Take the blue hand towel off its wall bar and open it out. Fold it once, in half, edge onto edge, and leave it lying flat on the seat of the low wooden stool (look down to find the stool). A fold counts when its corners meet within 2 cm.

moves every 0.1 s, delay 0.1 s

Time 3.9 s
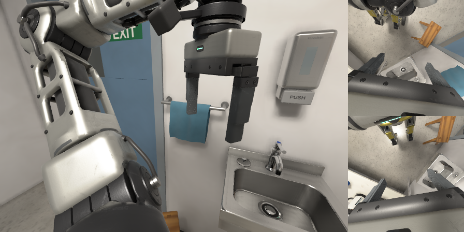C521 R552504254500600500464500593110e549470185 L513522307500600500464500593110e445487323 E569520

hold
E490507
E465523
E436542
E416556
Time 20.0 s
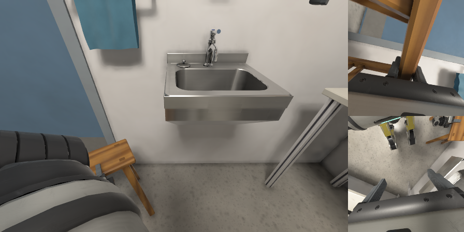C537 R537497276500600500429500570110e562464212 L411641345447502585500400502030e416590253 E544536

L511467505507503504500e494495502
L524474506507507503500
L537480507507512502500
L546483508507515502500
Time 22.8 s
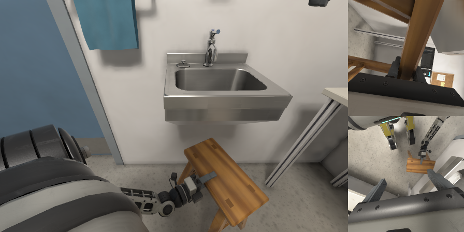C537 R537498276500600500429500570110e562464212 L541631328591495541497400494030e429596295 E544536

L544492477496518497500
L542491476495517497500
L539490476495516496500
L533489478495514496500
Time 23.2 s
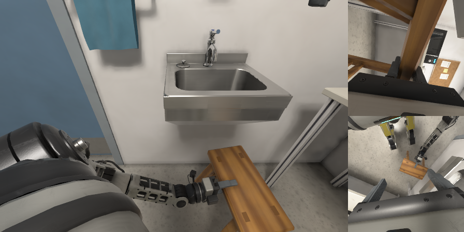C537 R537498276500600500429500570110e562464212 L559632319599498514498400496031e441596306 E544536

L528489481496511496500
L525490483496509495500
L523493483495508495500
L520497486495506494500
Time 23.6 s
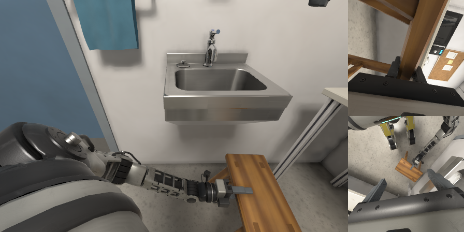C537 R537498276500600500429500570110e562464212 L569633312600499496499400497031e453594313 E544536

L515501489496504493500
L510503493
L507503495496500495500
L505503496
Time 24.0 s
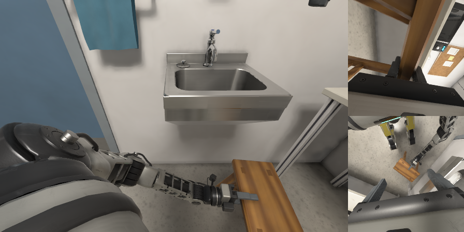C537 R537498276500600500429500570110e562464212 L574639309599497490497400497030e462594313 E544536

L503504496496500497500e515504495
L502504496496500498500e513502497
L503503496496500500500e509502498
L501505494497501501500e505504496
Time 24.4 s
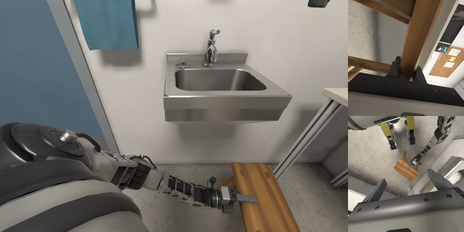C537 R537498276500600500429500570110e562464212 L575643310600498491498400498030e467595311 E544536

L498507493497501502500e504504496
L496507494e502504498
hold
hold
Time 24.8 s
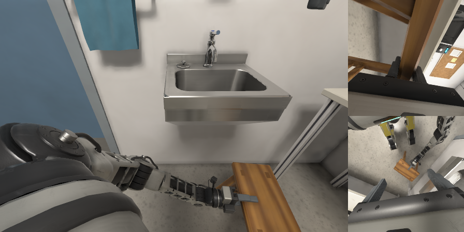C537 R537498276500600500429500570110e562464212 L576644310600500491499400497030e469595311 E544536

hold
L494510491496501501540
L494510491496501501540
L496506496498500500527
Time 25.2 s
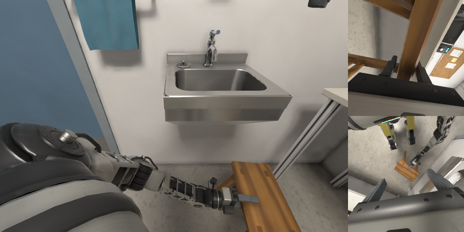C537 R537498276500600500429500570110e562464212 L575645309599500490500400499063e469595311 E544536

L499502499499500500500
L500502499
hold
L498501500
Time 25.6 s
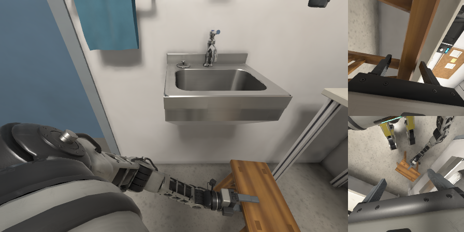C537 R537498276500600500429500570110e562464212 L575646308599500490500400500074e469596310 E544536

L487501500499501501500
L475502500
L466502500498501501500
L462501499498501501500
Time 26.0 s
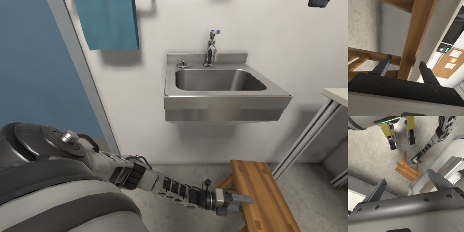C537 R537498276500600500429500570110e562464212 L568647308599501489501400501074e464595312 E544536

L465501500499502501500
L472501500499502500500
L484501499499501500500
hold
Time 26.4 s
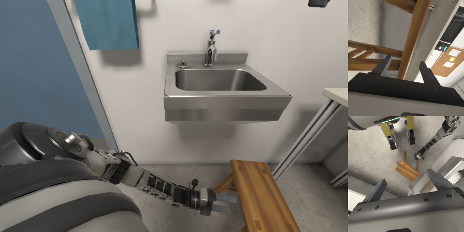C537 R537498276500600500429500570110e562464212 L554647308599502487502400503074e451593314 E544536

L500500501
hold
hold
hold
R500502503502501501460 L491497509500503503485
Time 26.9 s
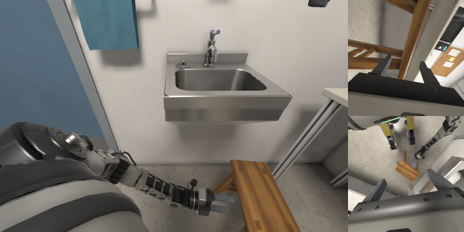C537 R537498276500600500429500570110e562464212 L553647308599502487502400503074e450593314 E544536

R501504506504501503460 L480493518501506507500
R501506508505502505460 L470490526502507510500e479467532
R500508509506502505473 L463489529501507512500e477461532
R500508510506502505500 L459489531501504512500e474460525
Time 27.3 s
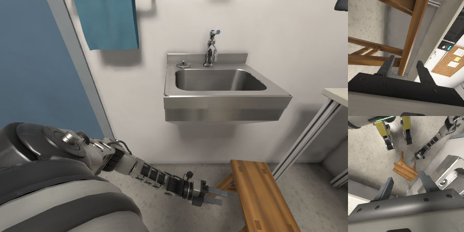C537 R537499279496600505430494571068e564465211 L546645315597511480512401501059e445584323 E544536

R500507509506502505500e513505499 L458489530502502511500
R500507509506503505500e515507500 L458488530502500510500
R500507509506503505500e515507499 L458486529501498509500
R500507509505502505500e512505498 L457484528502497508500
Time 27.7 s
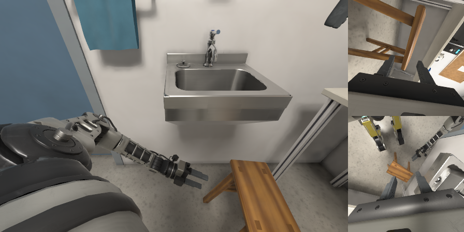C537 R537503283489598514434482573050e570467210 L527640328593528477529404499059e433567331 E544536

R500507509505502505500 L457484528503496507500
R500507509506502506500 L458483527503495507500
R500507509506502506500 L458480526503494506500
R500507509506503506500 L459478526504493506500
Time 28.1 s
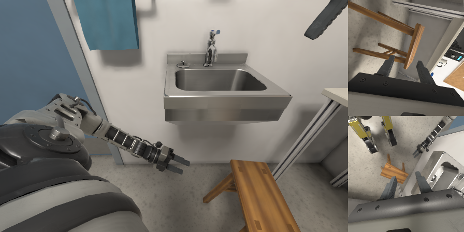C537 R537506287481596523438471573050e575469209 L508633340590540485540408497059e420552331 E544536

R500506510506503505500 L460476526505493506500
R500507510506503506500 L461473526506491506500
R500508510506503507500 L462471527507490506500
R500507509506503507500 L465468527508489507500
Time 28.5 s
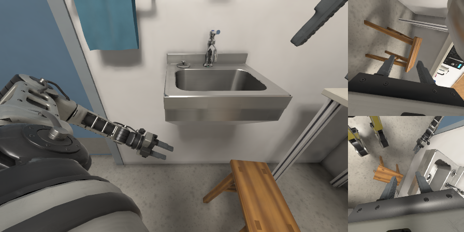C537 R537509291474591532444459572050e579471208 L490622352587549499549413496059e409537326 E544536

R500507510507503506500 L467466526508487508500
R500507510507503507500 L469463526509486508500
R500507510507503507500e508506496 L470461525510486506500e484470471
R499507510507503508500e508505496 L470460525510487504500e485476469
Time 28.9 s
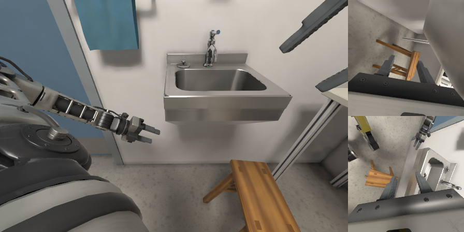C537 R537512295467584542452446570050e584474207 L475607363579558521560420496059e401521316 E544536

R499507510507503508500 L470460524510487501500e486482468
R500507510507503508500 L471460523511487497500
R500507510507503508500 L470461522512488494500
R500506509507503508500 L471464520512489491500
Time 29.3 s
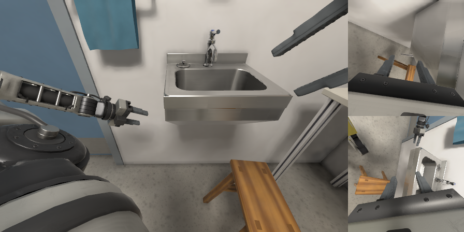C537 R536515300459575552463434565050e588477205 L462589374571554546562421496059e395513302 E544536

R500506508506503508500 L472467519512490490500
R499506508506503507500 L473469517512490489500
R499505508506503507500 L474471515512490489500
R500505507506502507500 L475472514513491490500
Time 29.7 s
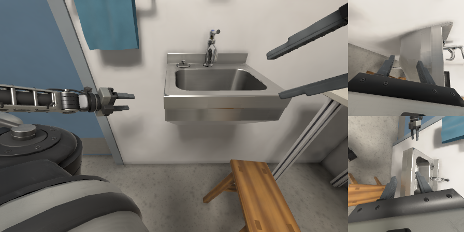C537 R536518304454564561474424560050e592481205 L450574382568533565551415490059e389519289 E544536

R501505506505502507500 L475473513513491490500
R500504506505502507500 L475474512512491489500
R499503506506502506500 L475475512512491489500
R500504505505503506500 L476476512512491489500
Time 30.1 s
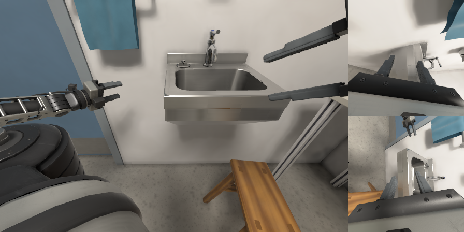C537 R536520307450554568484417554050e595485205 L439562388562509578539410480059e386531280 E544536

R500503505505503507500 L477476511512492489500
R500503504505502507500 L477477510512493488500
R500503504505502507500 L477478510513493488500
R500503504505502506500 L477479509513493488500
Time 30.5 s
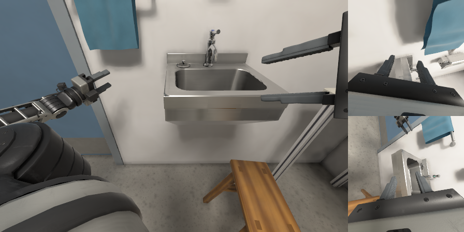C537 R536521309447543574495412548050e598488205 L428551393551484584526409467059e387545277 E544536

R500503504505502506500 L477479508513494488500
R500502503505502507500 L477479508513494488500e508522508
R500501503505503506500 L477481507512494488500e509522509
R501501502504503505500 L480484505510494490500
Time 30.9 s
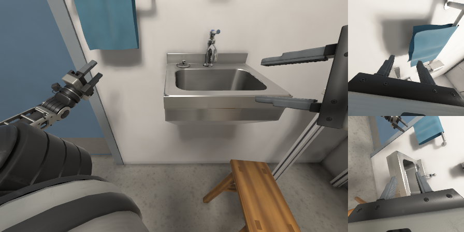C537 R536523310446532578505409541050e600491206 L418542396538459583514414451059e390557279 E544536

R500501501503502504500 L484489503508495493500
L492494501505498496500
hold
R500500500 L500499500
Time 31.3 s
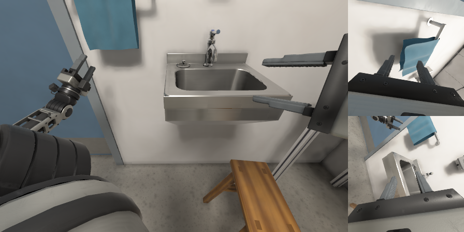C537 R536523311447525581512408536050e601492206 L411537398527446579508419442059e393564282 E544536

hold
L500500500
hold
L501498503501500499500
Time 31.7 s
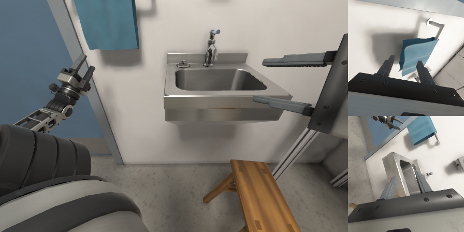C537 R536523311447525581512408536050e601492206 L411537398527446579508419442059e393564282 E544536

L502493508502500498500
L504488513503499497500
L504485517503499496500
L505484519503499497500
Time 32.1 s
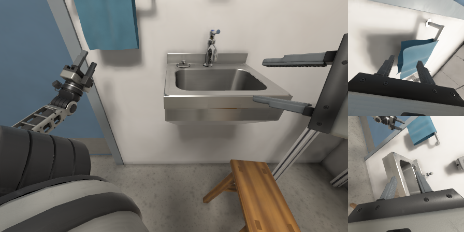C537 R536523311447525581512408536050e601492206 L412533402525442577505421439059e394565286 E544536

L504484518502499498500
L504486516502498498500
L504487514
L503489513501499499500
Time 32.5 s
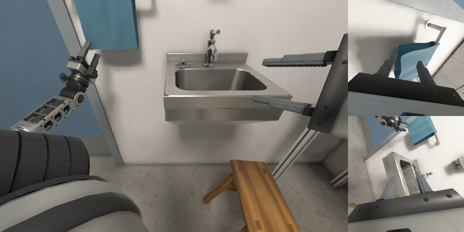C537 R536523311447525581512408536050e601492206 L414527410521438576504423436059e397565295 E544536

R500500500 L502490510500499499500
L502494507
L501497502500499500500
hold
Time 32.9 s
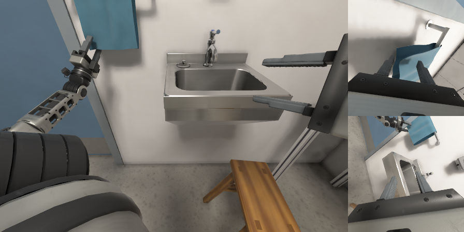C537 R536523311447525581512408536050e601492206 L415523413520438576504423436059e399564300 E544536

hold
L500500500500500500460
L500500500500500500460
L500500500500500500461
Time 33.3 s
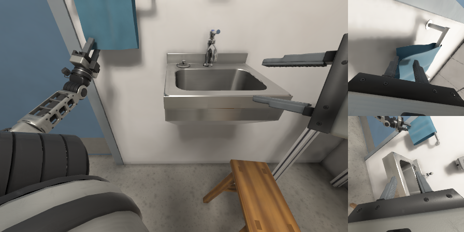C537 R536523311447525581512408536050e601492206 L415523413520438576504423436024e399565300 E544536

hold
hold
hold
hold
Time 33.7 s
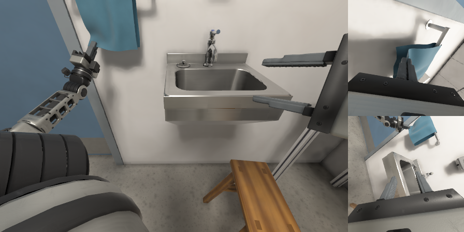C537 R536523311447525581512408536050e601492206 L415523413520438576504423436002e399565300 E544536

hold
hold
hold
hold
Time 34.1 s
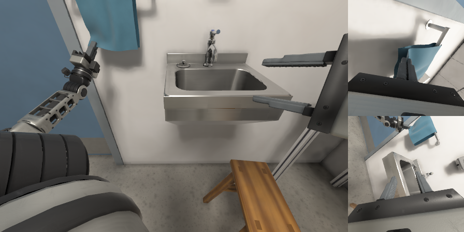C537 R536523311447525581512408536050e601492206 L415523413520438576504423436002e399565300 E544536

hold
hold
hold
hold
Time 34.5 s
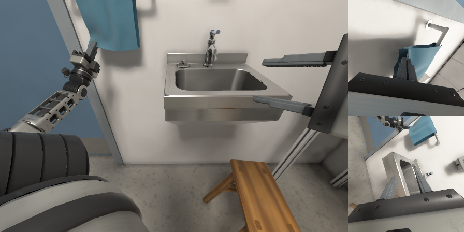C537 R536523311447525581512408536050e601492206 L415523413520438576504423436002e399565300 E544536

hold
hold
hold
hold
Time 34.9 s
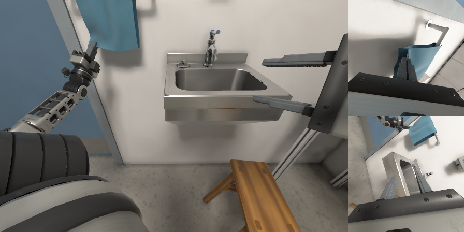C537 R536523311447525581512408536050e601492206 L415523413520438576504423436002e399565300 E544536

hold
R502502501503501503500 L499498489501501500500
R503504501506502507500 L497495477502502500500
R504505500508502509500 L499488468503502501500
R505505499509503510500 L503480464505501501500
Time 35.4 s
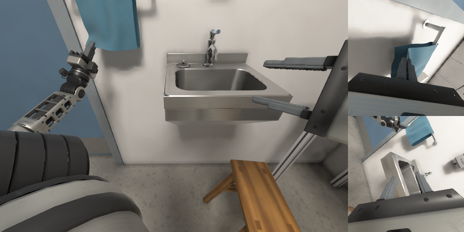C537 R537524311447519583517407532050e602495206 L415522408521437575503424435002e398565296 E544536

R506505498509504510500 L509473464506501500500
R505504498508504509500e511526502 L514468467508502500500
R504504499506503508500e509525503 L518464469509503500500
R504504498505503507500 L521461470510503500500
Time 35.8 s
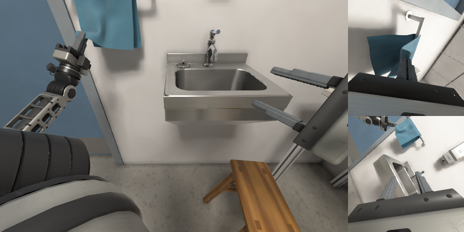C537 R539526311450500587532407519050e608506207 L418511393523431569503430429002e396569287 E544536

R503503498506503507500 L523460471510502500500
R503503498505502506500 L523460471510502500500
R504504498504502506500 L523460470510503501500
R504503497505503506500 L524461470509503502500
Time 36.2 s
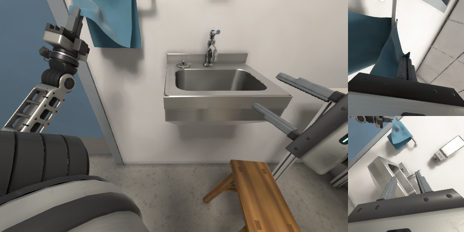C537 R541528310454488588542410510050e610515208 L428494380525422557500441419002e399573288 E544536

R503503497505503506500 L525461470509503503500
R503503497504502506500 L526462470508503504500
R503503497504502506500 L527463471507503506500
R504503497505502506500 L530465471506503507500
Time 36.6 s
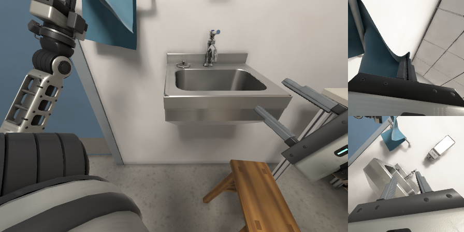C537 R542529309459478589550414502050e612522208 L439477367531417546499451413002e401573294 E544536

R504503496505503506500 L533467472505503509500
R504503496505503506500 L535468473505503510500
R503503495505502506500 L538471474503504510500
R504504495505502506500 L541475475502504511500
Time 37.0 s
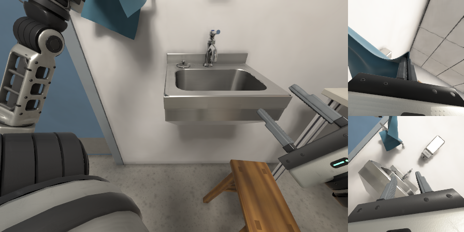C537 R544530307465468588558419494050e612530209 L453462355544418538500458409002e400565302 E544536

R505503494505503507500 L542477476501503512500e500469522
R505503494505503507500 L544480476500503512500e504468525
R504504493505503507500 L545483476499503512500e507466525
R505503492505503507500 L546486476497502512500e509461524
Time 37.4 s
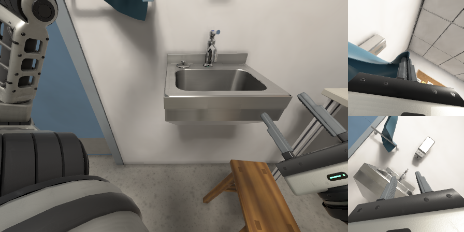C537 R546532305472459587565426485050e612537209 L471452344559427534503460408002e401552313 E544536

R505503492506503507500 L547490477496500513500e512457523
R506504491506503508500 L548494478496499514500
R506504490506503508500 L549499480495498514500
R506504488506503508500e497514500 L550504482494497515500
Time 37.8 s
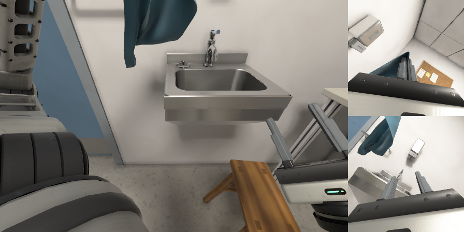C537 R548533301482449584572435476050e611545209 L492447334573442537510456411002e406534323 E544536

R506504488506503508500 L549509486495495516500
R505504488507503508500 L546514490495494517500
R505504488506502508500 L544518494495494517500e526458505
R505504488505502508500 L541520496495494517500e526460501
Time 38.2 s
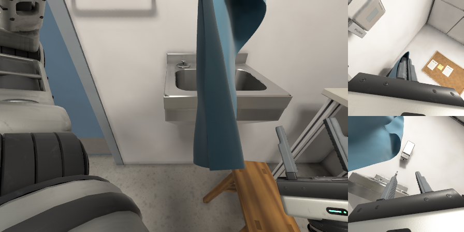C537 R551535296492439579578447467050e610552209 L513451328581464546527453416002e417513329 E544536

R505504488505503508500 L538521496496493516500
R504504488506503507500 L537523497497492516500
R505503488505502507500 L535523498497492516500
R505503488505502507500 L533523499496491516500
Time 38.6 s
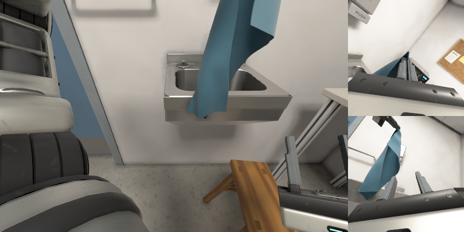C537 R553537290503433574582460460050e608558208 L531460326582488556547458422002e430497329 E544536

R504503488505502506500 L532524498497491516500
R504503489504502506500 L532525497497490515500e538471487
R504503489504502507500 L531525496498489514500e540472484
R503503488504502507500 L529524495499489514500
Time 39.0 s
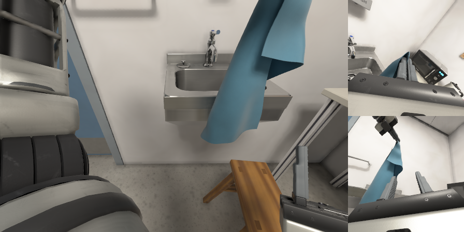C537 R555538285512429569585471455050e606563207 L545471325574510567566467432002e446483326 E544536

R503503488504502506500 L527525494499488514500
R503503489504502506500 L525525492500488513500
R503503490504502506500 L520521491501489511500
R502502493503502505500e497505502 L514516492501492508500
